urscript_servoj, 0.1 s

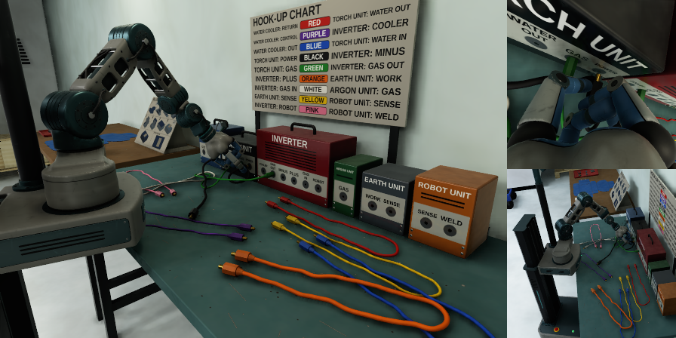R joints -92 56 41 108 26 -2 124, 542 347 61, 65 -6 -76, -8 -100 1, 17, tips 0 -11 153, -14 0 124, 0 25 161, 24 0 96. Torso joints 594. Base. Camera 138 -742 391, 37 88 -28, 92 -39 -2
servoj([-1.6120, 0.9743, 0.7188, 1.8853, 0.4501, -0.0323, 2.1620])
rq_move(228)
set_thumb([0.000, -0.011, 0.153])
set_index([-0.014, 0.000, 0.124])
set_middle([0.000, 0.025, 0.161])
set_ring([0.024, 0.000, 0.096])
set_torso([0.594])
set_base([0.000, 0.000, 0.0000])

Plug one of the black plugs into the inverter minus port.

servoj([-1.6030, 0.9504, 0.7376, 1.8409, 0.4736, 0.0143, 2.1883])
rq_move(251)
set_thumb([0.000, -0.013, 0.158])
set_index([-0.015, 0.000, 0.122])
set_middle([0.000, 0.010, 0.154])
set_ring([0.023, 0.000, 0.098])
set_base([0.000, 0.000, -0.0002])
